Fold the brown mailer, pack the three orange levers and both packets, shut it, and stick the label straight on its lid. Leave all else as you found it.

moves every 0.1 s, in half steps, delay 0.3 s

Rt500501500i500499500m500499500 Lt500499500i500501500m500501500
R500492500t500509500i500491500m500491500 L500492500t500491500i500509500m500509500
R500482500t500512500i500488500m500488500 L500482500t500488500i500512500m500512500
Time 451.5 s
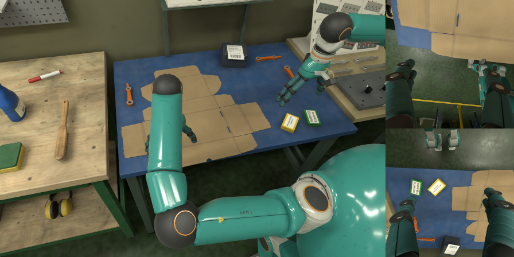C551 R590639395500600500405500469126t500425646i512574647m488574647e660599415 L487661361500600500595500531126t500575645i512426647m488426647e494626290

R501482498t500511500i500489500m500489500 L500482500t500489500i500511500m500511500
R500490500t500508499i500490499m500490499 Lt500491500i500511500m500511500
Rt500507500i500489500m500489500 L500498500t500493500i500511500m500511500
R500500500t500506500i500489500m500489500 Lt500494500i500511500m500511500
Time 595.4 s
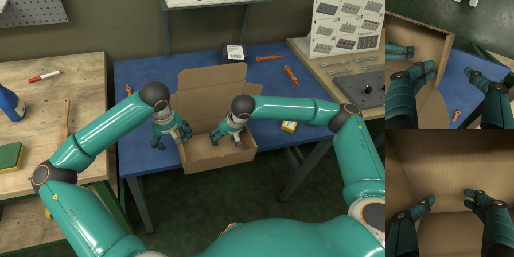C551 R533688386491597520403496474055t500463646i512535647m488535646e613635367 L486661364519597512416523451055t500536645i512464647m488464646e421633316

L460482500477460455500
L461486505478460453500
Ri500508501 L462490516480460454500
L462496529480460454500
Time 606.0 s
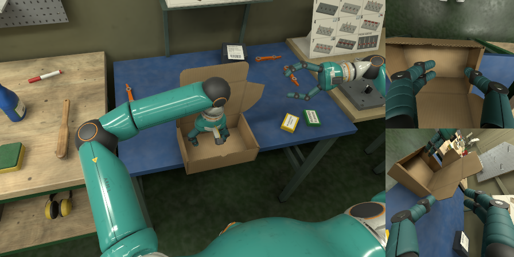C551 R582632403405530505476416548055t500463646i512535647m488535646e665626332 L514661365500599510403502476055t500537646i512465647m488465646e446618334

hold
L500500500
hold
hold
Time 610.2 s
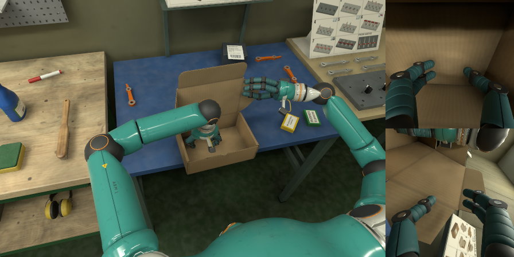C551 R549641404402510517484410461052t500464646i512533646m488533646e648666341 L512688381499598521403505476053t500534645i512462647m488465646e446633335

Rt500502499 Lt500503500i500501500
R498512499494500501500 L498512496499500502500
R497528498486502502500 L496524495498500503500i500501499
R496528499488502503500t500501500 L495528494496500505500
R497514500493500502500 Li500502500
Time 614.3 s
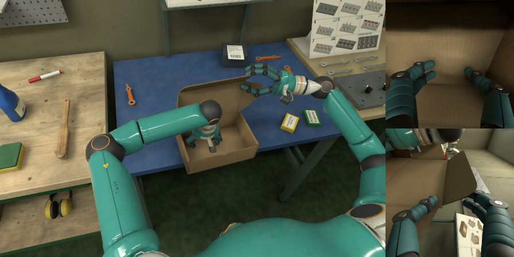C551 R545630404401502514496401484049t500468645i512535647m488533646e645663345 L512688382499597522403504476056t500537645i512464647m488465646e447633335

R494534511513498490500t500493501i500494500
R494524505508500493500t500492501 Lt500502501
Rt500492501i500490499
R495510504i500489499
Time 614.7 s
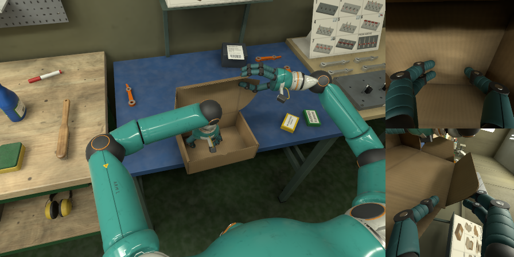C551 R544633407401508513489404474048t500470645i512538647m488533646e644661348 L512688382499598522403504476056t500537645i512464647m488465646e447633335

Rt500493501i500489499
R495510504501500498500i500489499
hold
R496508505500500497500i500490499 Li500508500
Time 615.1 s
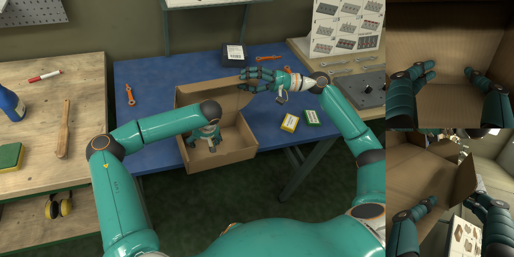C551 R544635408401510513487405471051t500466645i512536647m488533646e643662347 L512688382499598522403504476055t500537646i512464647m488465646e447633335

hold
hold
R497518500501500498500t500497501
R497528500504500498500
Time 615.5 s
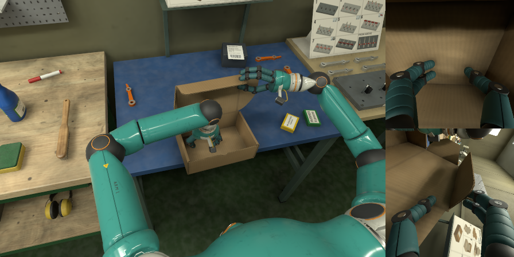C551 R544635408401510513487406470052t500464646i512533647m488533646e643662348 L512688382499598522403504476055t500537646i512464647m488465646e447633335

R498536499501500498500
R498536499496500499500t500498500
R498538499490502500500
R497538500484502501500t500498500
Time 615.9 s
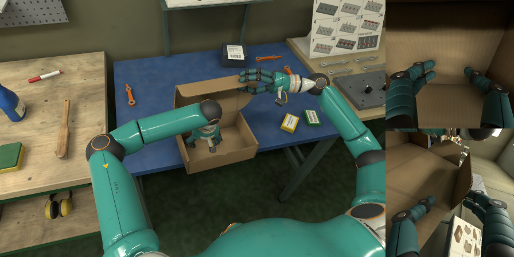C551 R544637407401510513486406468052t500464646i512533647m488533646e643663347 L512688382499598522403504476055t500537646i512464647m488465646e447633335

R496530502484502501500t500498500
R498518503 Li500509500
R498512503m500497500
Rt500499500m500496500
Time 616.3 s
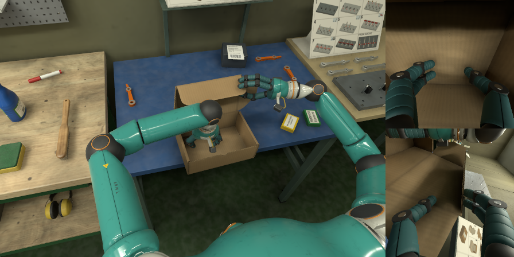C551 R544644406401510513487404475052t500465646i512532647m488535646e644667344 L512688382499598522403504476055t500537646i512464647m488465646e447633335

Ri500494499m500495500
Rm500494500
R498512503496500499500t500499500 Lt500503500
R498518503490500500500m500493500
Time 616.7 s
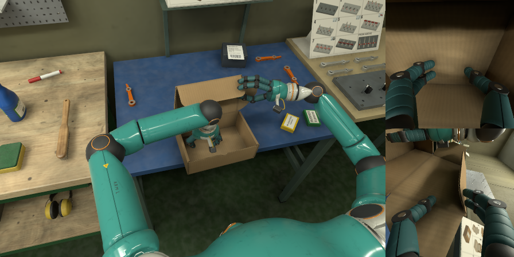C551 R544644406401510513487404477052t500465646i512532647m488536646e644667344 L512688382499598522403504476055t500537646i512464647m488465646e447633335

R498520503488500499500t500499500i500495499
R498514503t500501500m500491500
R498492503508500496500i500497499m500489499 Lt500502501
R496464505524498495500m500488499
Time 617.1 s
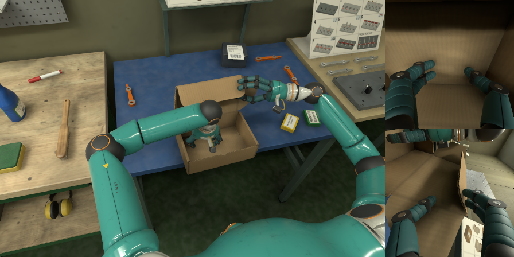C551 R544645406401510513488403479053t500464646i512531647m488537647e644667344 L512688382499598522403504476056t500537645i512464646m488465646e447633335

R495446506517498498500t500501500i500499499m500489499e497470518
R495442509495500504500m500497500e500462520
R502450494480502513500i500501500m500504500e509482502 Li500509500
R512466469477504520500m500506500
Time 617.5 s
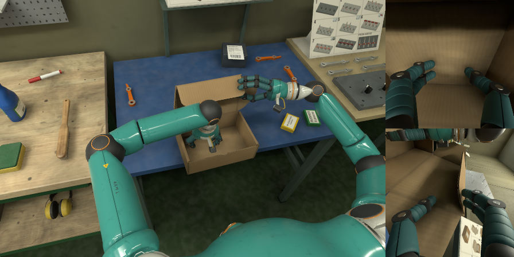C551 R544642407401510513486405473048t500465646i512530646m488531647e644666345 L512688382499598522403505476056t500537645i512464646m488465646e447633335

R543480477484504518500i500503501 Lt500502501
R581494507493502510500i500503501m500503500
R600502531492500504500
R599506538483500499500e525486484
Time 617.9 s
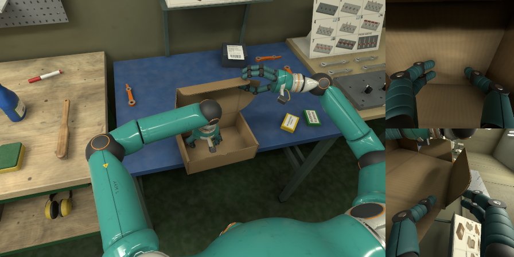C551 R546631403401502514495402483048t500465646i512530646m488531647e648664343 L512688382499598522403504476055t500537645i512464646m488465646e447633335

R578510537467500497500e525470491
R550514531450502497500e518462499
R526518528440504496500e512462504
R515520527437504497500e508462509
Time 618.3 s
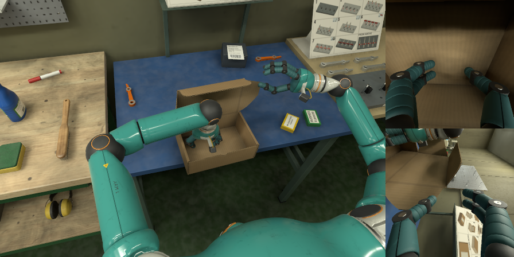C551 R567631409401502515497400493050t500465646i512532647m488533647e653661339 L512688382499598522403504476056t500537645i512464646m488465646e447633335

R510520526437504497500
R509518525438504495500
R507518523438504495500
R507520523437504497500 Lt500501501
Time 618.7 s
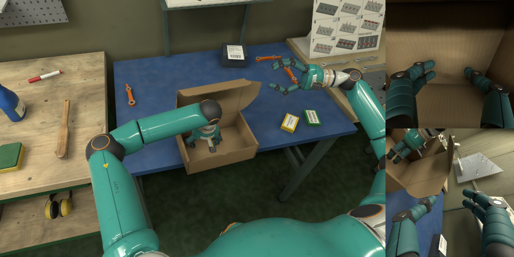C551 R573635415402510514496407537050t500465646i512533647m488533647e654653341 L512688382499598522403504476056t500537645i512464646m488465646e447633335

R507520523437504497500
R507520523438504495500 Li500510500
R507520523438502495500e476474527
R506520525437504497500
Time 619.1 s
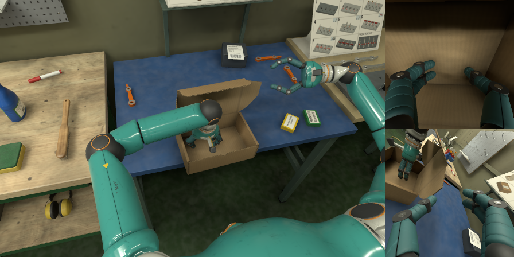C551 R575639419402519510495434575050t500465646i512533647m488533647e652648345 L512688382499598522403504476055t500537646i512464646m488465646e447633335

R506518525437504497500
R507520523438504495500
R505514516457502497500
R501506508481502498500
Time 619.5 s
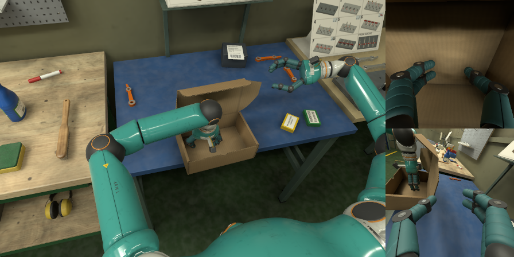C551 R576643424403524502496475597050t500465646i512533647m488533647e646644352 L512688382499598522403504476055t500537646i512464647m488465646e447633336

hold
R499502502 Lt500501500
hold
hold
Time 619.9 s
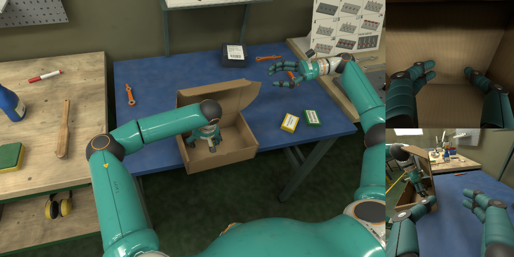C551 R577645426403525497497500600050t500465646i512533647m488533647e642643355 L512688382499598522403504476055t500537646i512464647m488465646e447633336

R472530516t500498500i500503500m500503500
R448554528500498500500
R438544515
R442514496
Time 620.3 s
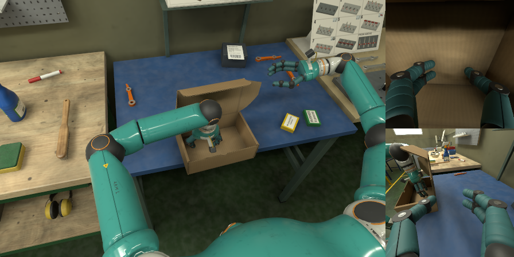C551 R576647427403526497497500600051t500465646i512533647m488533647e640643355 L512688382499598522403504476056t500537645i512464647m488465646e447633335

R444502485e506506495
R449502484
R475502476500496500500
R500502467500492500500
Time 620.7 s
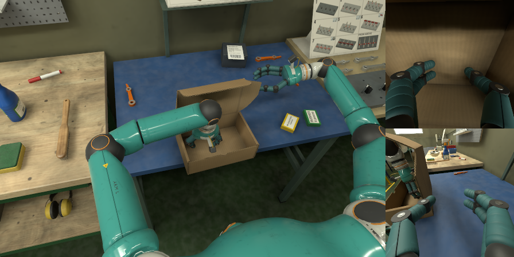C551 R563653427403526496496500600054t500464646i512535647m488535647e636647357 L512688382499598522403505476056t500537645i512464647m488465646e447633335

R509500462500492500500 Lt500500501
R508502460500490500500t500499500
R500502460500490500500
R495502461500490500500
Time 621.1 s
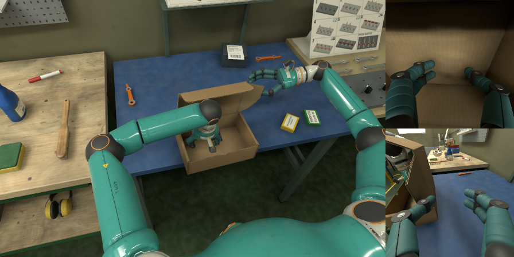C551 R561653422404526493493500600054t500464646i512535647m488535647e638648356 L512688382499598522403505476056t500537645i512464647m488465646e447633335

R486500462500490500500t500498500
R478500466499488502500t500497500
R472500471497488500500t500496500
R465502473498488499500t500495500e490498507
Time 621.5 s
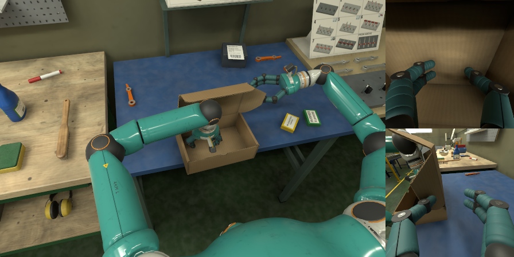C551 R561653413404526487486499599053t500466645i512535647m488535647e643649352 L512688382499598522403504476055t500537646i512464647m488465646e447633335

R460500480500488500500t500495500
R458500486500488500500t500495501
R456502491500490500500
R454502497500492500500t500496501
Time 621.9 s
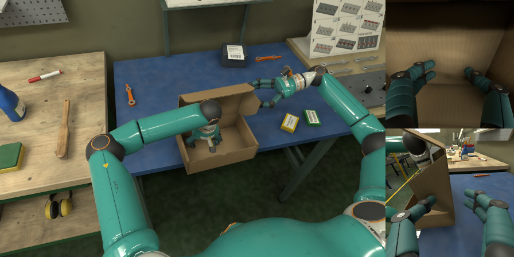C551 R555653406406526478477500597053t500465645i512535647m488535647e643650352 L512688381499598522403504476055t500537646i512464647m488465646e447633335

R455502503 Lt500499501
R458502506t500499500
R471502505
Rt500501500
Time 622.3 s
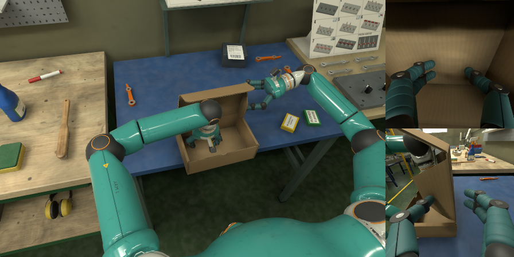C551 R545653404408525471470500595058t500460646i512535647m488535647e635651357 L512688381499598522403504476055t500537646i512464647m488465646e447633335

hold
Rt500502500
Rt500499500i500496500m500496500
R496502502t500499500i500495500m500495500 Li500510499
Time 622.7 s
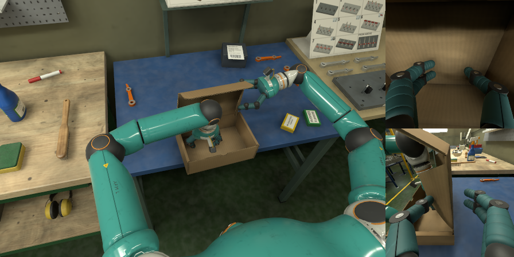C551 R542653404408526471470500595058t500461646i512535647m488535647e633651358 L512688381499598522403504476055t500537646i512464647m488465646e447633335

Lt500499500
R493502502i500495500m500495500
R492502501i500495500m500495500 L494528495
Ri500495500m500495500 Lt500500499
R493500502i500495500m500495500 Lt500499500
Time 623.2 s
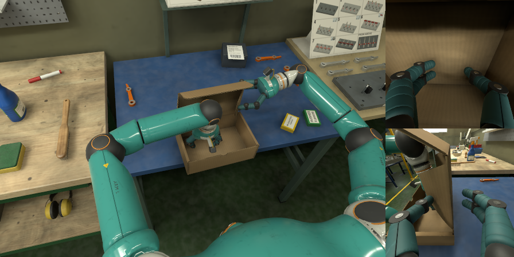C551 R542653404408526471470500596054t500460645i512531647m488531647e633651358 L512688381498598522403504476055t500537646i512465646m488465646e447633335

R493500502i500495500m500495500 Lt500499500i500508500
R492502501i500495500m500495500
R493502500i500495500m500495500
R494502501i500495500m500495500 Lt500499501
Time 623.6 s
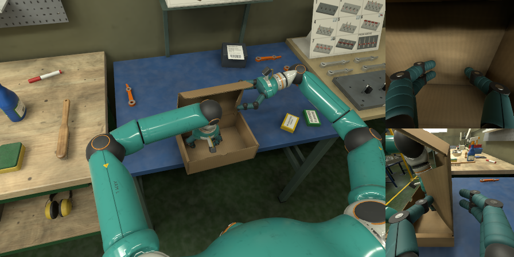C551 R540653404408526471470500595049t500460645i512526647m488526647e632651358 L512688382499598522403504476055t500537645i512465646m488465646e447633335

R494502501i500495500m500495500 Li500507501
R493500502i500495500m500495500
R493502502i500495500m500495500
R493502502i500495500m500495500
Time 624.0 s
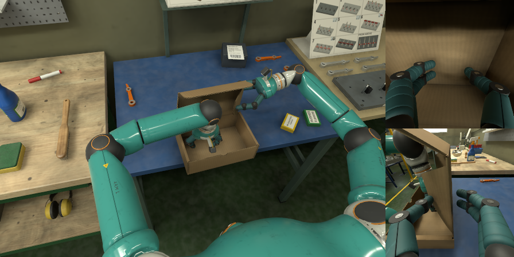C551 R539653404408526471470500596043t500460645i512519647m488519647e632651358 L512688381499598522403504476055t500537645i512465646m488465646e447633335

R494502501i500495500m500495500
R494502501i500495500m500495500
Ri500495500m500495500 Li500507501
R496502502i500495500m500495500
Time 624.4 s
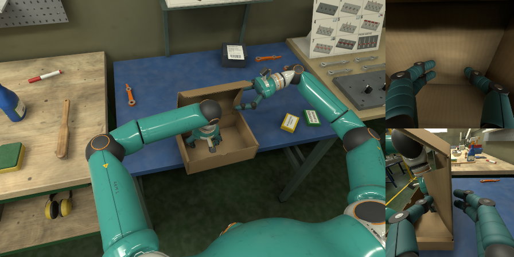C551 R539653404408526471470500595037t500460645i512514647m488514647e631651359 L512688381499598522403504476055t500537645i512465646m488465646e447633335

Ri500500499m500498500 Li500506501
Rt500511499i500494497m500494497
Rt500522496i500487494m500487494
R498500503496500499500t500530492i500481491m500482490
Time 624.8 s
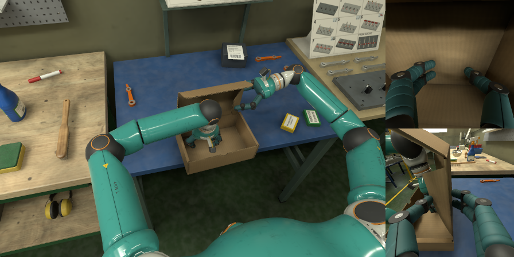C551 R538653404408526472470500596034t500459646i512510647m488510647e631651359 L512688381499598522403504476055t500537646i512465647m488465646e447633335

R495502516480500497500t500523493m500483491
R494504528462502496500t500518494i500482492m500479491
R493506535452502496500t500513496i500485494m500481492
R493510535451502495500i500486495 Li500506500
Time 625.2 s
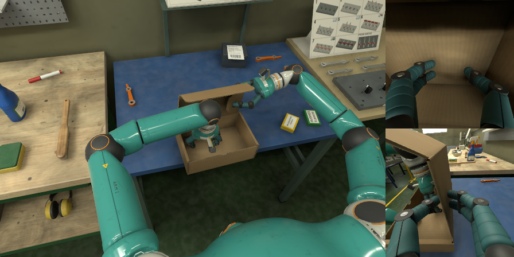C551 R538653404408525471470502596006t500478642i512501643m488503643e631651359 L512688381499598522403504477055t500536646i512465647m488465646e447633335

R492512534451504495500t500517494i500486494m500481491e444506517
R491516531452504493500t500519493i500487494e443512512 Li500505500
R491520528450504492500t500520492m500481490
R491522528450506492500
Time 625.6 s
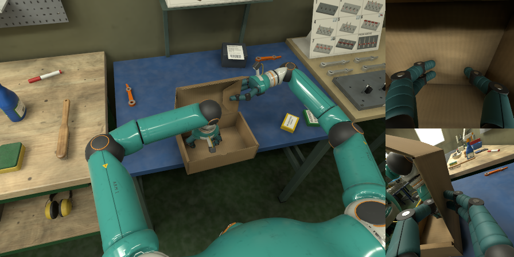C551 R536654411408517465472535590003t500477643i512495643m488499644e621651363 L512688381499598522403504477055t500536646i512465647m488465646e447633335

R492526527450508492500 Lt500501500i500505501
R492530524450508492500t500521492i500490494
R491534521450506492500
R492534517455506490500
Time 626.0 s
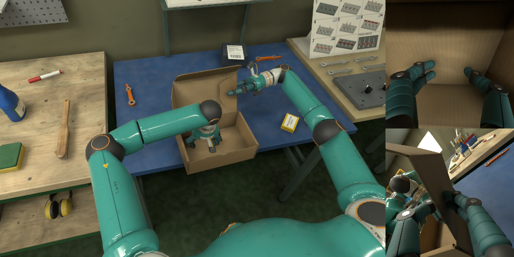C551 R534657417407508464478568570003t500476644i512494644m488499645e607651366 L512688381499598522403504476055t500536645i512464646m488465646e447633335

R494524511470506492500
R495512504491502498500 Lt500500501
R498498496513498503500
R500488490532496504500 Lt500500501i500504501
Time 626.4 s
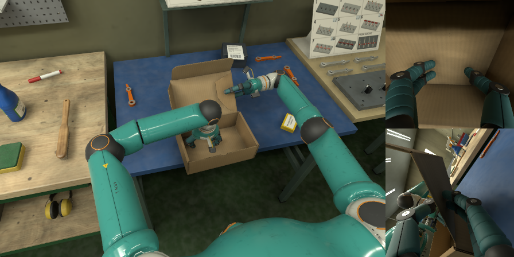C551 R533662420406502466485587547003t500476644i512494644m488498644e599651367 L512688381499598522403504477055t500537645i512465646m488465646e447633335

R501484486541494506500
R502484484541494506500
R502484481541494506500t500522491i500491495
R502486481538496506500 Li500504501
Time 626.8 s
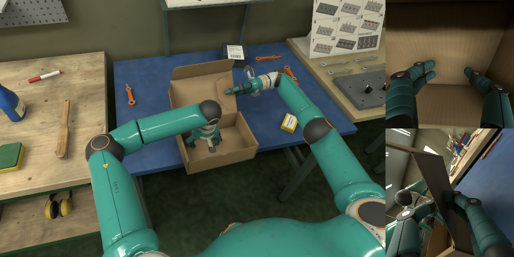C551 R534660419407505465482579559003t500476644i512494644m488498644e602651367 L512688381499598522403504476055t500537645i512465646m488465646e447633335

R501492488525498504500 Lt500501501
hold
Li500503501
R497502500
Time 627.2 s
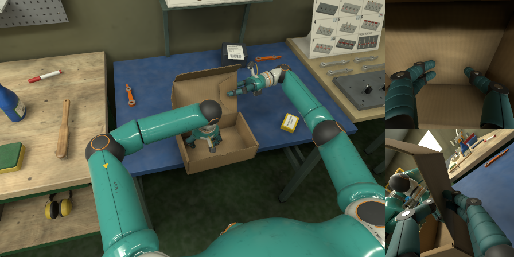C551 R535656415408511463476559577003t500476644i512494644m488498645e609652365 L512688381499598522403504476055t500537645i512465646m488465646e447633335

hold
Rt500517494i500493496m500486493 L494524495
R500500500t500506498i500498499m500495498 L492506494496496502500
R503498500500498497500t500499500i500501500m500501500 L493480490494492501500
R507498498501498496500t500498500i500502500m500502500 L500446474493492502500
R508496496501498496500t500497500i500503500m500503500 L509414456492496501500t500500499i500499500
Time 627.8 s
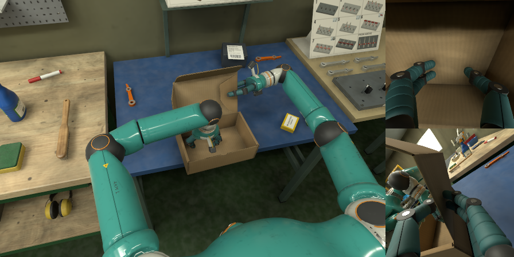C551 R535656415408511463476557578003t500476644i512494644m488498645e611653365 L512688381499598521403504476054t500536646i512464647m488465646e447633335

R508498496501498496500t500496500i500504500m500504499 L514406440490498500500
R505498496t500487500i500523501m500519499 L508410433491500498500i500497499
R505498496501498498500t500476500i500541500m500537499 L479426429e470454480
R507498498501496496500t500468499i500546501m500548498 L446444429
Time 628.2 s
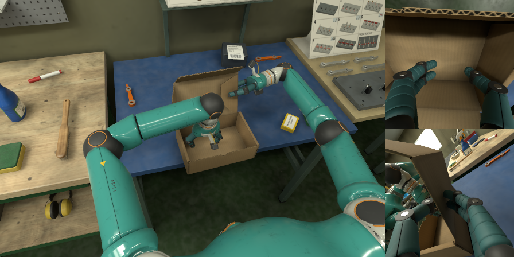C551 R536656414408514462476557578009t500473644i512496644m488501646e612652365 L512678376497599517404502472054t500537646i512467647m488465646e447628335

R504498498t500469497i500531501m500532500 L419468435502500501500
R504498495501498496500t500480499m500514501 L400486443506500502500
R505498496501498496500t500498501m500501502 L395494447507500500500
R507498498t500507502 L392494447504500501500
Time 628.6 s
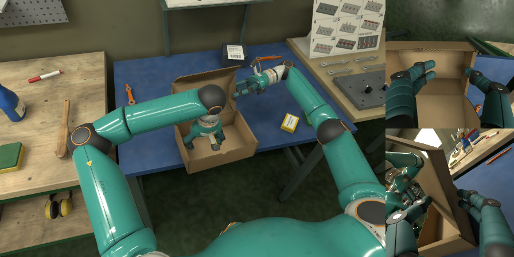C551 R538655414410516461476557579062t500451645i512529646m488531646e612650365 L508662361498599514404502472055t500537645i512465646m488465646e440618331

R507498498501498498500 L393496448499502502500
R513500500502498497500t500506501m500499500 L394496451492504501500e425486387
R539500512502500494500 L393498453487504500500e435480377
R570502521500504493500 L393498453484504501500
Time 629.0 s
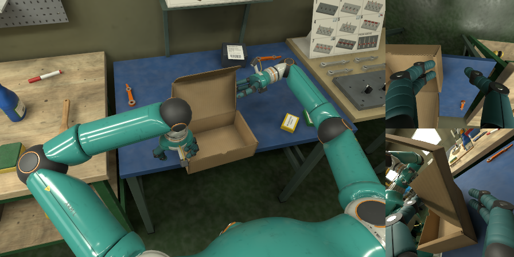C551 R539654413411519460477557578091t500436644i512544646m488546647e613649366 L486659349498598519404503472056t500537645i512464646m488465646e420617313

R594502522504500495500t500502500 L394498451484506501500
R601504512510492497500t500503500 L401498454484506501500
R580500478522478497500t500505500 L438498472
R552500442536464495500t500506500 L477500490
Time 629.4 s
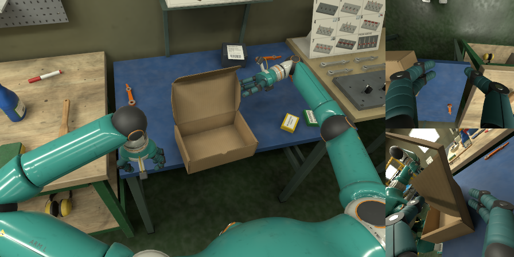C551 R547654415411523460479557579085t500442645i512544646m488545647e615646366 L464658338498599512403501475056t500537645i512464646m488465646e406614288

R537504422543458493500t500507500
R528502418543456493500t500507500
R522500416543456493500t500506500
R519500416545456494500e558490474
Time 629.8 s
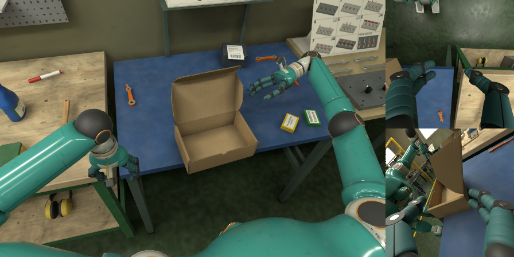C551 R564654411418532452469545584081t500446645i512544646m488545647e620643365 L450658331499600505403500478056t500537645i512464646m488465646e403611272

R521500417545456494500e560476471
R519500416542456494500e554472473
R508506423542456494500e544468476
R494510430542456494500e532466482
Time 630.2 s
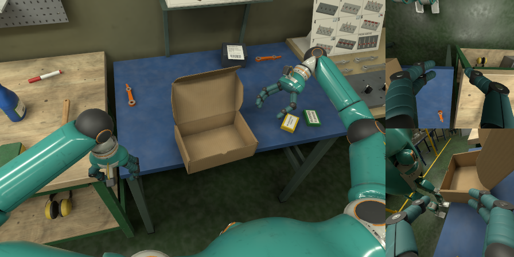C551 R570655393437553443444519580074t500453645i512544646m488545647e633643359 L450658331498600505403500478056t500537645i512464646m488465646e403611273

R478516437543456493500e513478493
R465520443543458493500
R456524449542458494500
R454526452544458496500
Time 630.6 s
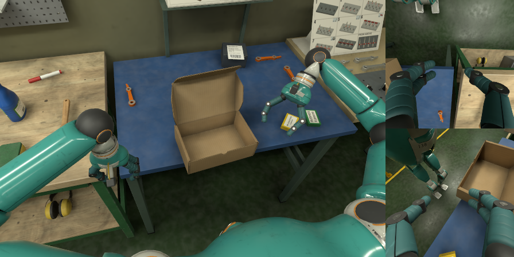C551 R572657377458574447421499561073t500454645i512544646m488545647e643636354 L450658331498600505403499477056t500537645i512464646m488465646e403611273

R451526452544458496500
R454524455539460495500e470490520
R472516471525476497500e484486511
R492506491508492499500
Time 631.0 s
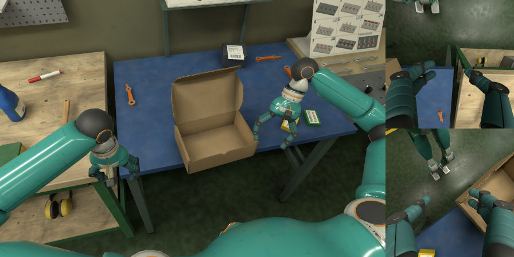C551 R563663364478592467404487526073t500454645i512544646m488545647e639636357 L450658331498600505403499477056t500537645i512464646m488465646e403611273

hold
hold
hold
hold
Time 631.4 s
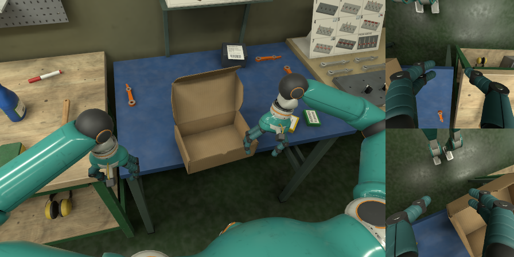C551 R558666359484596478401486509073t500454645i512544646m488545647e637634359 L450658331498600505403499477056t500537645i512464646m488465646e403611273

R501500498
hold
R500500497
hold
hold
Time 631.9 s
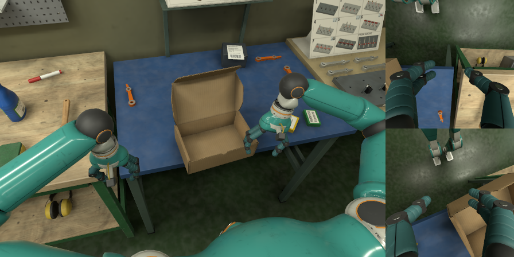C551 R558666359484596478401486509073t500454645i512544646m488545647e637634358 L450658331498600505403499477056t500537645i512464646m488465646e403611273

hold
R479512481520482497500
R454526462536464495500
R431538455542458494500e425488536
R422548463540460493500e408490538
